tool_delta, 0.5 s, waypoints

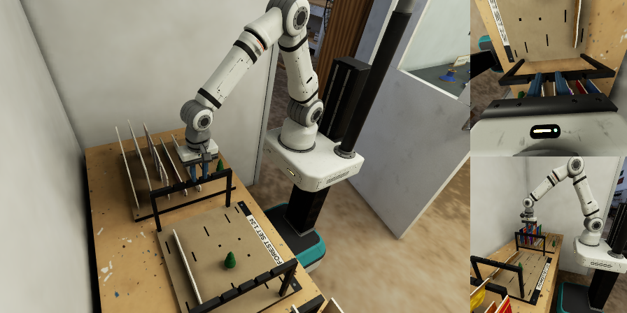R -84 581 603, 0 100 0, -89 0 -45, 26. Base. Camera 816, 4 63 77, 100 -6 0

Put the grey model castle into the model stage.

R325405514501499500500 B500500500
